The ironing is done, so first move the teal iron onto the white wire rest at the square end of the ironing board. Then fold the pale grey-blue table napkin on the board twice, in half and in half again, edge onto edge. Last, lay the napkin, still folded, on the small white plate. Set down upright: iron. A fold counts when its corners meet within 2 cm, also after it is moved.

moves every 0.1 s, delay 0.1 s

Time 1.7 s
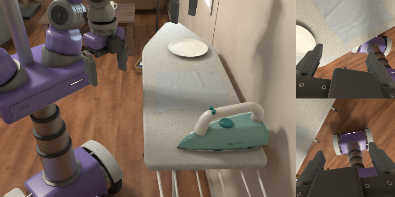C537 R471602414500600500431500428094e399524422 L531594499500600500430500428094e461522521

hold
L500501498500499500500
L501502494499498499500
L502503487497496498500
L504505480495493498497
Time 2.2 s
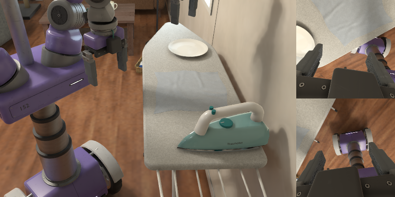C537 R471602414500600500431500428094e399524422 L532594496502600498433499426094e461522521

L506508472494489497500
L507510464492486495500
L508511459491485494500
L508511458491485494496
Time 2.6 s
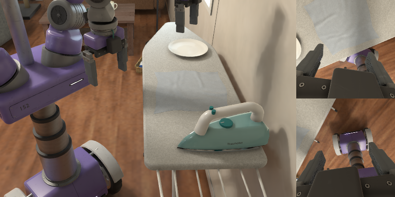C537 R471602414500600500431500428094e399524422 L534598484508599489445495416091e462523519

L508511458491485495500
L509511458490484495500
L509511459490484494500
L509511459491484494496
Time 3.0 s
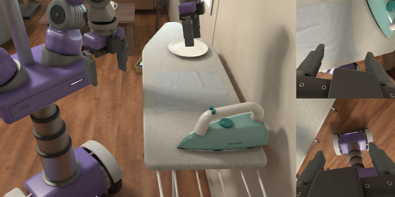C537 R471602414500600500431500428094e399524422 L538603464521595478468485406087e465524514

L509510459491484494500
L509510459490485494500
L508511459490485494500
L509511460491484494496
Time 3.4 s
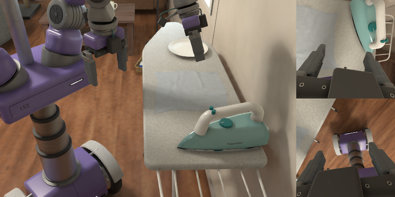C537 R471602414500600500431500428094e399524422 L542608446534590472488474404083e468526506

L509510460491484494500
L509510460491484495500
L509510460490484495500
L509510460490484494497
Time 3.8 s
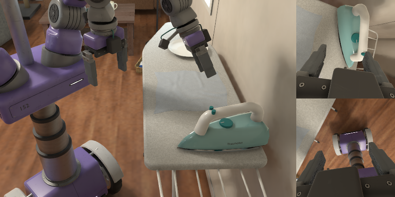C537 R471602414500600500431500428094e399524422 L545612431546584470506463407079e469528496

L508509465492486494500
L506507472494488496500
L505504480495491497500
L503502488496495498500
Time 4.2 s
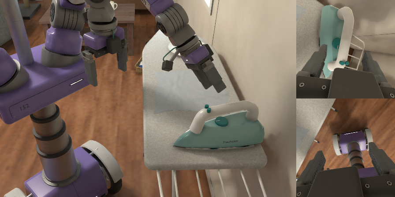C537 R471602414500600500431500428094e399524422 L548616417557577471520452414076e466532477

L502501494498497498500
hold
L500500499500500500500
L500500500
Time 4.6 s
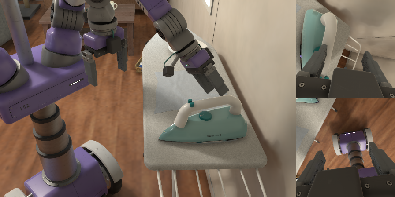C537 R471602414500600500431500428094e399524422 L549616414560575471522450416076e464533472

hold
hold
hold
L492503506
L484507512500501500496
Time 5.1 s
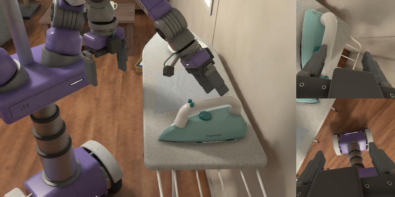C537 R471602414500600500431500428094e399524422 L548616415560575471522450416076e463533472

L479514515500502500500
L480522515500502500487
L496528506
L513529495500501500482
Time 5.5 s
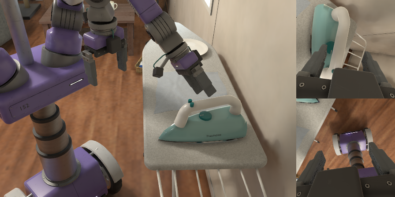C537 R471602414500600500431500428094e399524422 L540623421559575469520450416072e458532468

L519526491
L516520493
L508510496
hold
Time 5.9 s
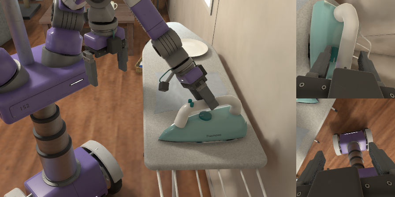C537 R471602414500600500431500428094e399524422 L547633418559575469520450416058e464539464

hold
L500500500500500500460
L500500500500500500460
L500500500500500500460
hold
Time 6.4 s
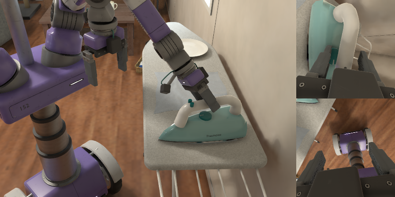C537 R471602414500600500431500428094e399524422 L547633417559575469520450416058e465540464

L500500500500500500460
L500500500500500500460
hold
hold
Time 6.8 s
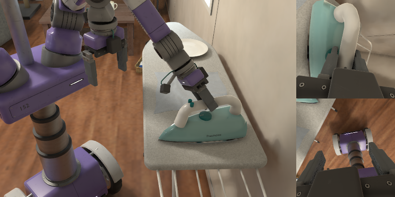C537 R471602414500600500431500428094e399524422 L547634418559575469520450416033e465540464

L500498499
L500490499
L500480499
L500471499
L498468501
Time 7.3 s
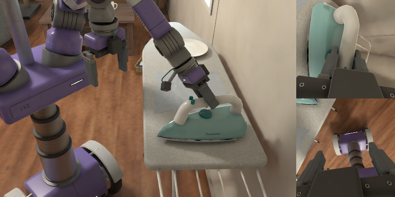C537 R471603414500600500431500428094e399525422 L548630417559575470520450415033e465538465

L499478501
hold
L499497500
hold
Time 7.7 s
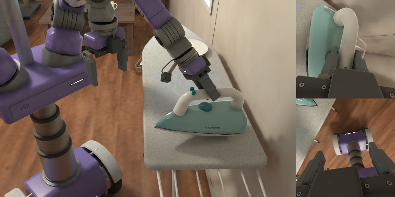C537 R471603414500600500431500428094e399524422 L548624417559575469520450416032e464534470

L497495499
L498496492
L498497481500502501500
L497497467500504501500
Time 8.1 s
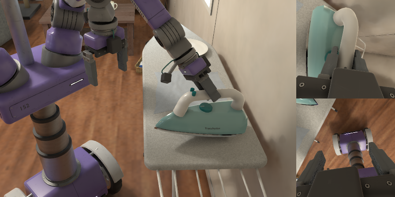C537 R471602414500600500431500428094e399524422 L547624414558575469519451415032e465536469

L496496456499506500500e511515491
L495495447499507499500e512519487
L496495444499507500500
L496494442498508500500
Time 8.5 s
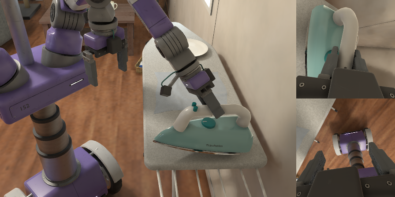C537 R471602414500600500431500428094e399524422 L546624392555575464511451414032e470544463

L497496444499508500500
L497500449499507500500
L497506458499505500500
L498515475499503499500
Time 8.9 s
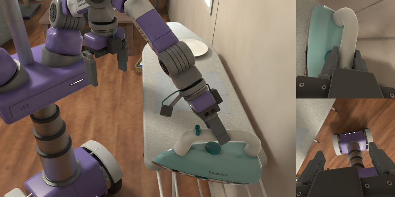C537 R471603414500600500431500428094e399524422 L545626373551576459504450413032e473556456

L499521491
L500518500
L500514501
L499507500
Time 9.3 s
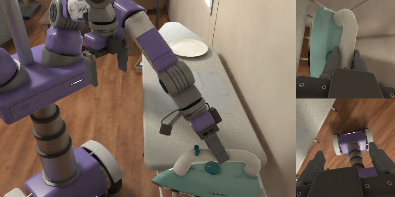C537 R471602414500600500431500428094e399524422 L545635368552574457501450414029e474566451

L497510501
L499508501
L501510501501500502529
L502510502
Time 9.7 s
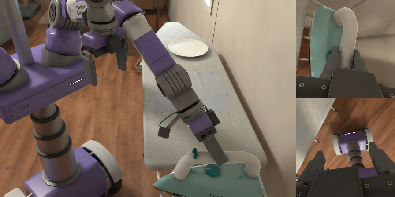C537 R471602414500600500431500428094e399524422 L544636367552573457500449414029e473567450

hold
hold
hold
hold
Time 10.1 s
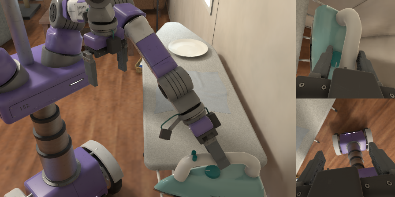C537 R471603414500600500431500428094e399524422 L545638368551575457501450414058e474568450

hold
hold
hold
hold
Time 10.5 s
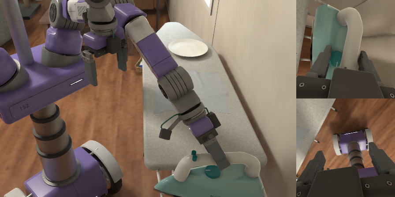C537 R471602414500600500431500428094e399524422 L545638368551575457502450414058e474568450

hold
Le505501504
Le508502507
Le509503508
Le509503508
